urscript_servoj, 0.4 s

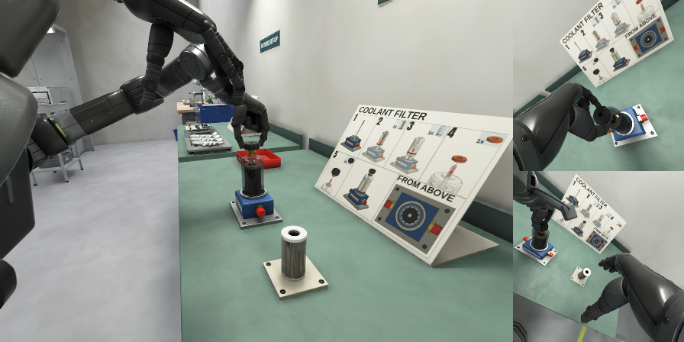R joints 123 32 -59 100 82 -115 62, 461 -136 1170, 0 0 -100, 100 0 0, 96, tips 15 -12 123, 21 106 124, 4 106 125, -13 107 122, -28 104 102. L joints 121 24 -88 83 74 -88 65, 607 90 1049, 0 0 -100, -99 -13 0, 22, tips 14 -21 124, 15 -72 126, 7 -45 63, -10 -42 56, -22 -42 51. Torso joints 182. Camera 440 -517 1183, 27 91 -32, 96 -29 -3
servoj([2.1490, 0.5661, -1.0240, 1.7380, 1.4327, -2.0135, 1.0868]) # right
rq_move(0) # right
set_thumb([0.015, -0.012, 0.123]) # right
set_index([0.021, 0.106, 0.124]) # right
set_middle([0.004, 0.106, 0.125]) # right
set_ring([-0.013, 0.107, 0.122]) # right
set_little([-0.028, 0.104, 0.102]) # right
servoj([2.1170, 0.4246, -1.5287, 1.4495, 1.2973, -1.5417, 1.1425]) # left
rq_move(196) # left
set_thumb([0.014, -0.021, 0.124]) # left
set_index([0.015, -0.072, 0.126]) # left
set_middle([0.007, -0.045, 0.063]) # left
set_ring([-0.010, -0.042, 0.056]) # left
set_little([-0.022, -0.042, 0.051]) # left
set_torso([0.182])

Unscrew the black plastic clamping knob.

servoj([2.1401, 0.2211, -1.5864, 1.2404, 1.2608, -1.8708, 1.6508]) # left
rq_move(237) # left
set_thumb([0.016, -0.032, 0.122]) # left
set_index([0.016, -0.061, 0.123]) # left
set_ring([-0.011, -0.042, 0.057]) # left
set_little([-0.021, -0.041, 0.051]) # left
